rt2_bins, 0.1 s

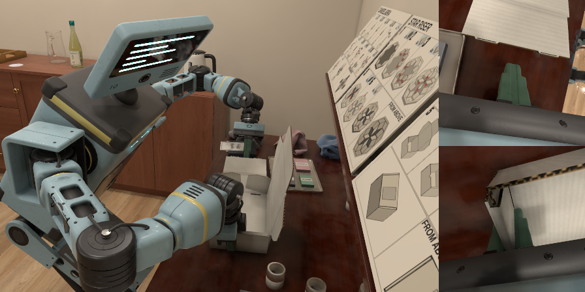R 502 -143 25, 8 26 -96, -10 96 25, 9. L 479 260 92, 6 -60 -80, -99 -10 0, 0. Base. Camera 609 -874 669, -18 88 -43, 98 22 4

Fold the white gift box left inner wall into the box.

0 128 128 128 128 128 128 255 128 126 127 128 128 128 254 128 128 128
